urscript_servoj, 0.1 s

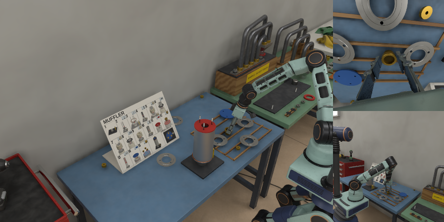R joints 50 52 64 115 -70 42 32, 533 7 50, 23 8 -97, -35 94 -1, 45. Torso joints 278. Base. Camera -238 1251 1144, 60 -56 -57, -68 -73 0
servoj([0.8797, 0.9129, 1.1088, 2.0116, -1.2216, 0.7344, 0.5588])
rq_move(172)
set_torso([0.278])
set_base([0.000, 0.000, 0.0000])

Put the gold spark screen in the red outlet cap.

servoj([0.9000, 0.8758, 1.1576, 2.0105, -1.1605, 0.7650, 0.5285])
rq_move(178)
set_base([0.000, 0.000, 0.0001])
